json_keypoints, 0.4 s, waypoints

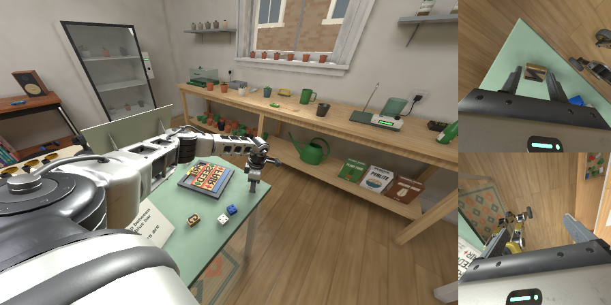R 312 -345 1241, 0 0 -100, 0 -100 0, 110. L 539 275 848, 0 0 -100, -90 -44 0, 51. Base. Head 40 36. Camera 107 56 1374, 62 52 -59, 64 -77 0
{"right": {"points": [311.9, -345.2, 1360.9, 312.0, -280.3, 1240.8, 311.8, -410.3, 1240.9]}, "left": {"points": [539.0, 274.9, 967.6, 506.8, 259.9, 847.6, 570.8, 290.9, 847.6]}, "base": [0.0, 0.0, 0.000], "head": [0.698, 0.629]}

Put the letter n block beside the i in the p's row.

{"right": {"points": [311.9, -345.4, 1360.8, 311.9, -280.4, 1240.8, 311.7, -410.4, 1240.8]}, "left": {"points": [538.8, 274.9, 965.6, 524.8, 268.6, 845.6, 552.8, 282.2, 845.6]}, "base": [0.5, 0.0, 0.000]}
